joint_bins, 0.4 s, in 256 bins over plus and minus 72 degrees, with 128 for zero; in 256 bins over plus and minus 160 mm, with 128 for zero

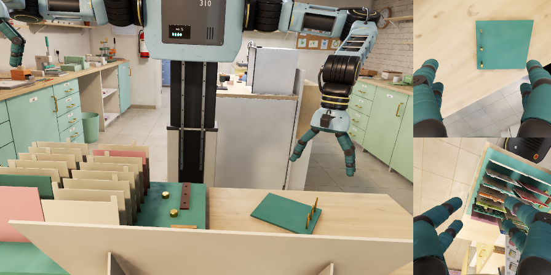R joints 61 84 -46 105 -86 104 90, 411 -424 373, 1 5 -100, -34 94 4, 54, tips 19 -34 131, 19 37 131, -19 37 131, -19 -37 131. L joints 74 76 -97 110 -102 65 -88, 426 339 165, 8 -5 -100, -56 -83 0, 112, tips 18 66 131, 19 -66 131, -19 -66 131, -19 65 131. Torso joints 852. Base. Camera 1062 40 441, -94 2 -33, 0 100 4

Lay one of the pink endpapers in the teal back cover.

130 115 118 117 122 121 101 44 128 137 128 128 116 128 128 116 128 128 140 128 127 134 128 132 128 120 126 255 128 128 128 128 128 128 128 128 128 128 128 128 128 128 128 128
